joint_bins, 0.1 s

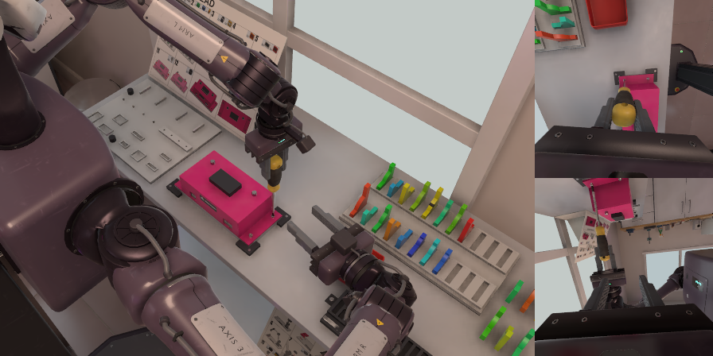R joints 86 100 -116 110 -9 70 54, 374 -269 237, 14 99 -6, -99 14 4, 50. L joints 123 -14 -124 81 -52 37 -91, 455 -114 191, 1 0 -100, -99 16 0, 31. Torso joints 820. Base. Camera -76 -599 1038, 46 44 -77, 69 -73 0

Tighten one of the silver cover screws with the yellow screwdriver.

128 128 128 128 128 128 128 117 128 126 127 125 127 131 84 0 128 128 128 128
